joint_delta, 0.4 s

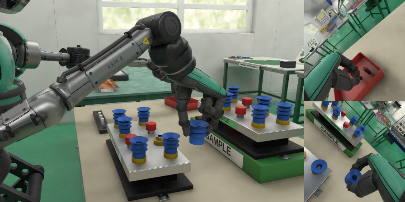R joints 36 73 -6 112 74 -80 15, 498 -366 176, -1 1 -100, 99 16 -1, 28, tips 16 24 124, 24 66 126, 6 69 126, -10 43 56, -22 42 51. L joints 88 31 -83 36 83 -35 1, 779 323 44, 20 -1 -98, -98 7 -20, 4, tips 15 -37 125, 24 -54 125, 7 -57 126, -10 -42 59, -21 -40 54. Torso joints 230. Base. Camera 244 -836 373, 31 92 -26, 95 -32 0

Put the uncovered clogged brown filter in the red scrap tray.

R500500500500500500500485t504537485i496479492m499479491r500499500l500500500 L497496498496496504503496t500492498i499502499m500505498r500500500l501500500
